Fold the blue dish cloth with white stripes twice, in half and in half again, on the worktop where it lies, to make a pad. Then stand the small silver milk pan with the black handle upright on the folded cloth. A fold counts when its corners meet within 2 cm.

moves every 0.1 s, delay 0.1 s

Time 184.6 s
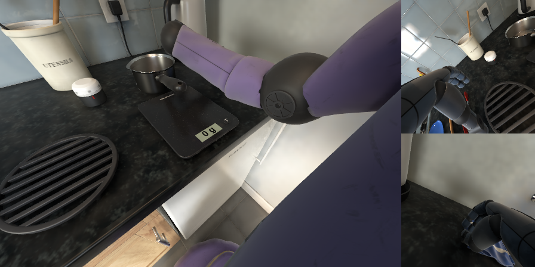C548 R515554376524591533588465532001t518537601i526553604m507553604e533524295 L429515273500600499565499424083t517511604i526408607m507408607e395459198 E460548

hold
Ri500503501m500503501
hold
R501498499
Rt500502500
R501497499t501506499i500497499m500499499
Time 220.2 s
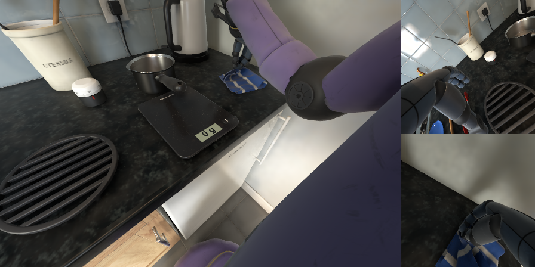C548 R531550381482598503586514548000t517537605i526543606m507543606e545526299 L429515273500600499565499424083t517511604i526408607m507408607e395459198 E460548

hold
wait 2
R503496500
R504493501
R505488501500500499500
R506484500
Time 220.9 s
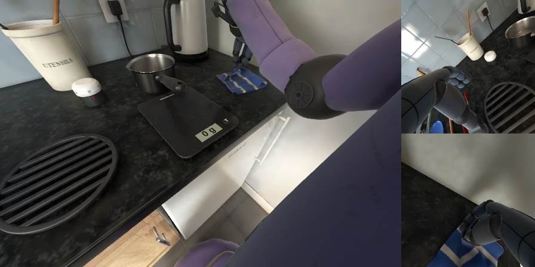C548 R531549381482598503586514549000t517537605i526543606m507543606e545526300 L429515273500600499565499424083t517511604i526408607m507408607e395459198 E460548

R506478498503503498500t501507497i500496497m500499499
R504474494507505495500t500499499i500502499m500504500
R501474486508506494500t500482501i500516501m500514501e501504496
R499479481508506494500t500482501i500516501m500518501e501506493
R499488486i500514501m500514501
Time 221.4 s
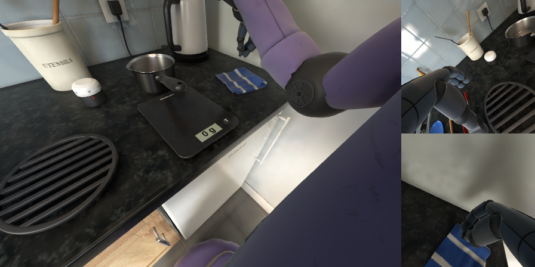C548 R533538379489599511590505544000t517534605i526548606m507548606e546526300 L429515273500600499565499424083t517511604i526408607m507408607e395459198 E460548

R499495494i500507500m500507500
R500498499500500500500
hold
hold
R501499499
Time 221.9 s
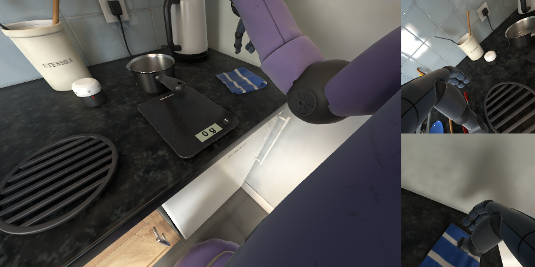C548 R533535376492598516591500541027t517519606i526562607m507562607e546527298 L429515273500600499565499424083t517511604i526408607m507408607e395459198 E460548

R495498494502499501500t500498500i500502500m500502500
R484497484504499502500
R473495474507498503500t500496500i500504500m500504500
R466494468509497504500
R463494465509496505500t500495500i500505500m500505500
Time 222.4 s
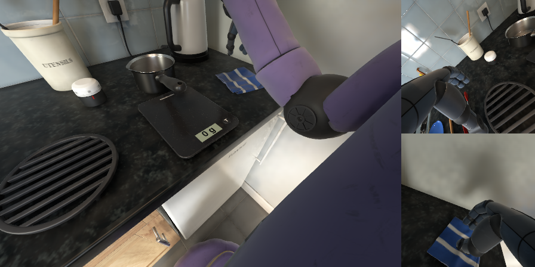C548 R527534370490597521590500543031t517517606i526564607m507564607e543530293 L429515273500600499565499424083t517511604i526408607m507408607e395459198 E460548

R463494465509497506500e489509474
R464494466509497505500t500495500i500505500m500505500e492507476
R464495466509497505500e497506483
R463495466509497505500t500495500i500504500m500504500e500505488
R463495466509496505500e501504493
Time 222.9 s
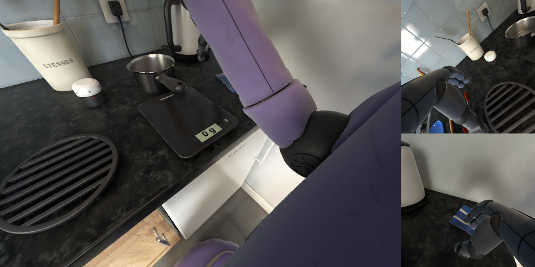C548 R504532351478590538587501549045t517510606i526571607m507571607e539535280 L429515273500600499565499424083t517511604i526408607m507408607e395459198 E460548

R464495466509496505500t500495500i500504500m500504500e500502495
R465495466509497505500e498500496
R469495470508497505500t500496500i500504500m500504500e495499498
R475496476506497504500e494499498
R484497485503498503500e494499498
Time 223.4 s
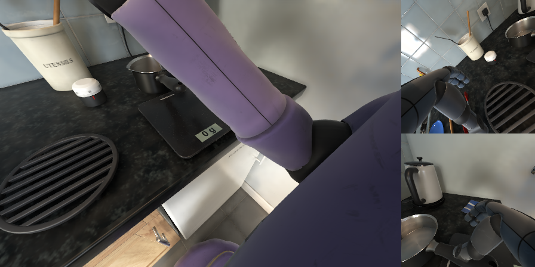C549 R488533334469581550585499553054t516505606i526575607m507575607e540540275 L430519273500600499564499423083t517511604i526408607m507408607e396463198 E460548

hold
hold
R501499500500500500500
hold
R504499502500497498500t500502500i500498500m500499500
R509501508499492496500t501507500i500495499m500498499
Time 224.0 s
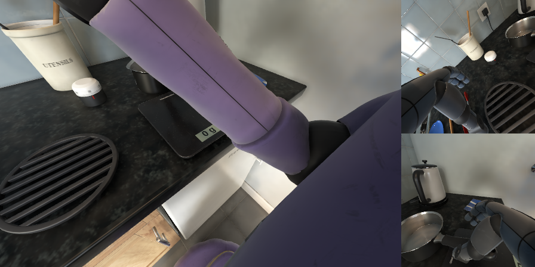C548 R482529332466579551583500555058t516504606i526577607m507577607e538536276 L429515273500600499565499424083t517511604i526408607m507408607e395459198 E460548

R514503514497488494500t500502500i500499500m500499500
R516503518497485492500t500507500i500495500m500497500
R517503519497484491500t500501500i500498500m500499500
R517504519496484491500t500506500i500495500m500497500
R517504519496484491500t500501500i500498500m500499500
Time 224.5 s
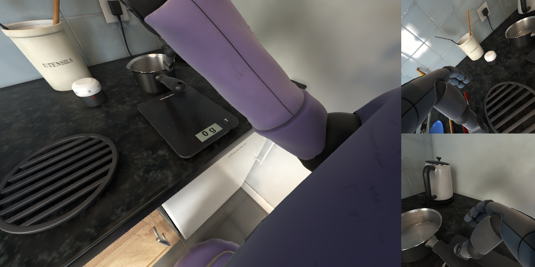C548 R489531339466585540569493572048t517510606i526573607m507573607e547537282 L429515273500600499565499424083t517511604i526408607m507408607e395459198 E460548

R517504519497484491500t500506500i500495500m500497500e527495518
R517503519497484492500t500501500i500498500m500499500e527494519
R517503518497484492500t500506499i500495499m500497499
R517504518496483491500t500501500i500498500m500499500
R517504519496483491500t500505499i500495499m500497499
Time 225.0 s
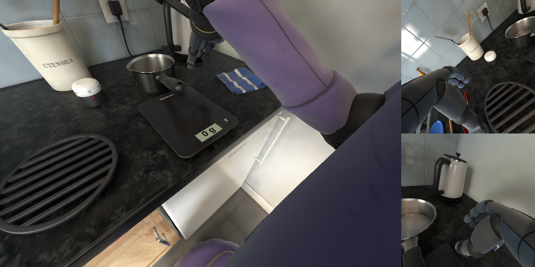C549 R498537347470592527546490588041t517513606i526570607m507570607e562539289 L430519273500600499564499423083t517511604i526408607m507408607e396463198 E460548

R517504519497484491500t500501500i500499500m500499500
R516504518497484491500t500505500i500496500m500498500
R516504518497484491500t499500500i500499500m500500501
R515505518497484491500t500505499i500495499m500498500
R513506516498485492500t500501500i500499500m500499500
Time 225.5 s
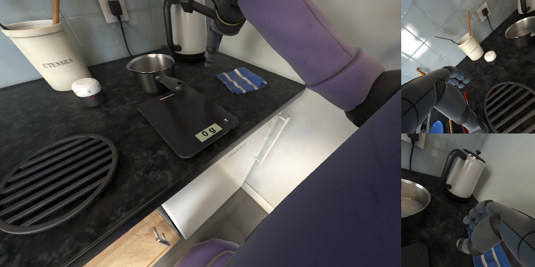C548 R505536358480597512515490598032t517518605i526566606m507566606e573530298 L429515273500600499565499424083t517511604i526408607m507408607e395459198 E460548

R511506514499486492500t501505499i500496499m500498500
R510507513499486492500t500499500i500500501m500500501
R509508512500486492500t500504499i500496499m500498500
R508508512500486493500t500499500i500499500m500500501
R508508512500486493500t500504500i500496499m500498500
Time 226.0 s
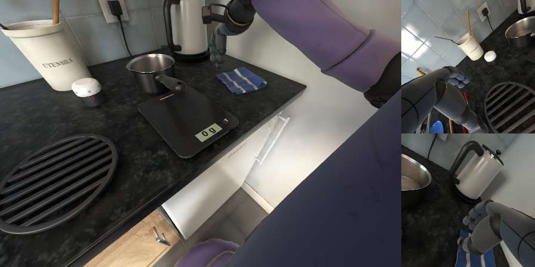C548 R512541368495600506483493598027t517521605i526564606m507564606e580524304 L429515273500600499565499424083t517511604i526408607m507408607e395459198 E460548

R508509511500486492500t500498501i500499500m500500501
R508510510500486492500t500504500i500496499m500498500
R506511509500489494500t500499500i500499500m500500501
R504514506500492496500t500505499i500496499m500498500
R503512503t500499500i500499500m500500501
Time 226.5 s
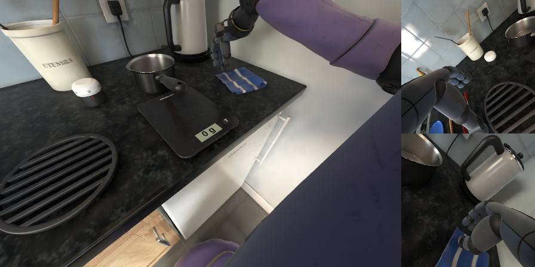C548 R516547374507600506459497591022t517524605i526561606m507561606e584520307 L429515273500600499565499424083t517511604i526408607m507408607e395459198 E460548

R502505500501498499500t500505499i500495499m500498500
Rt500499501i500499500m500499500
R500498498500500500500t500497501
hold
R500501498500504500500t500494500i500503500m500503500
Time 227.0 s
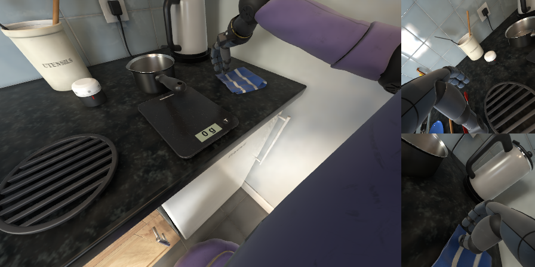C548 R517550375509599507455498589018t517525605i526559606m507559606e584520307 L429515273500600499565499424083t517511604i526408607m507408607e395459198 E460548

R501505497500511500500t500496500
R501508496500512500500
R501507497
R501505498500502500500
R501503499
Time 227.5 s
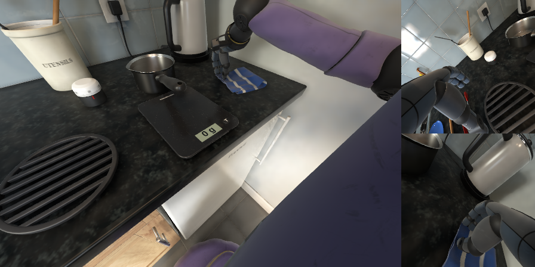C548 R517553374509599505467498594026t517519605i526561606m507561606e582522305 L429515273500600499565499424083t517511604i526408607m507408607e395459198 E460548

R500502499
hold
hold
hold
Rt500499500
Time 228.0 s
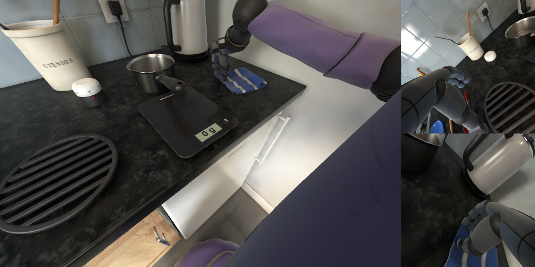C549 R519558373509599505468498595027t517519605i526561606m507561606e583526304 L430519273500600499564499423083t517511604i526408607m507408607e396463198 E460548

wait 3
R501500498t500499501
hold
Rt500501500i500499500
R501501497t501506499i500496499m500498500
R501501496t501509498i500493499m500496500
R502500496t501509498
R502500496t501508499i500494499m500497500
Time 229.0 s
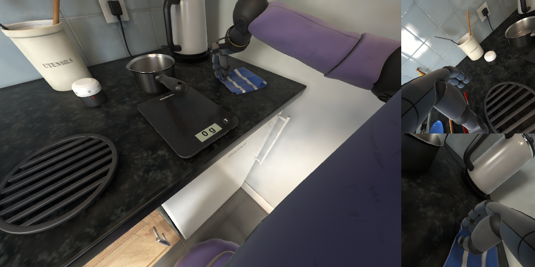C549 R519558373509599505468499595020t517523605i526559606m507559606e583526304 L430519273500600499564499423083t517511604i526408607m507408607e396463198 E460548

R502500496i500495499
R502500496t500504500i500495499m500498500
R501500496t500504499i500495499
R501500497i500495499m500498500
Rt500503499i500495499
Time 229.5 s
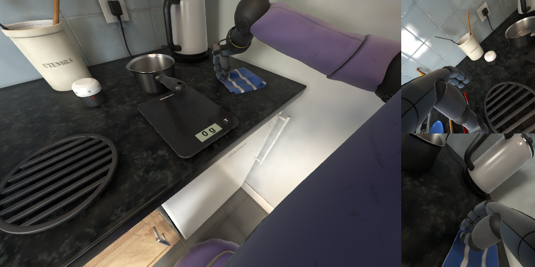C549 R519558371509599505468498595006t517532604i526553605m507553605e584527303 L430519273500600499564499423083t517511604i526408607m507408607e396463198 E460548

R501500498m500499500
Rt501503500m500499500
Ri500496499m500499500
Ri500495499
R501498499t501502500i500496499
R501497499t501500500i500497499
R501496499t500499500i500498499
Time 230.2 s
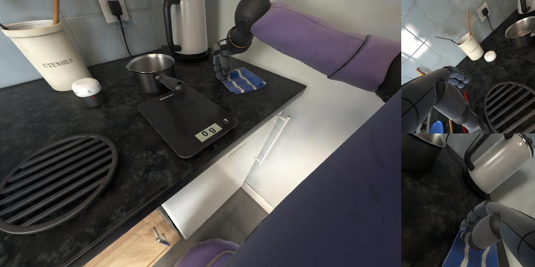C549 R519558371509599505468498595004t517532604i526552606m507552606e584527303 L430519273500600499564499423083t517511604i526408607m507408607e396463198 E460548

R501495498t500496501i500501500m500502500
R501491497500501501500t500491502i500507501m500507501
R502486497500502503500t500490501i500508501m500508501
R499481498501505506500t500490501i500508501m500508501
R494478498501509508500
